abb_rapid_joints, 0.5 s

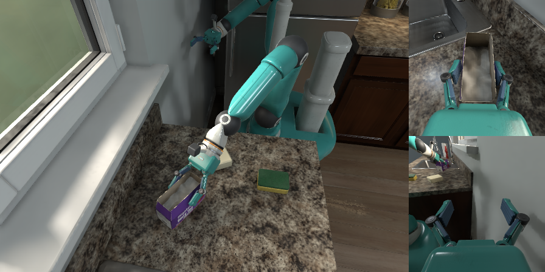R joints 3 -4 135 83 62 42, 390 -53 155, 34 94 -7, 94 -33 11, 96. L joints 57 -12 117 86 -8 86, 294 668 93, 42 74 -53, 87 -49 0, 65. Torso joints 399. Camera 153 1002 688, 15 -68 -72, -98 -19 -3
T_ROB_R: MoveAbsJ [3.0,-4.4,134.5,83.0,61.7,41.6], vmax, fine, tool0;
T_ROB_R: g_MoveTo 96.0;
T_ROB_L: MoveAbsJ [56.8,-12.1,116.5,86.2,-7.5,85.8], vmax, fine, tool0;
T_ROB_L: g_MoveTo 64.7;
Set_torso [398.6];

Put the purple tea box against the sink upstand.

T_ROB_L: MoveAbsJ [39.4,-2.9,109.0,91.9,-34.0,91.7], vmax, fine, tool0;
T_ROB_L: g_MoveTo 60.0;
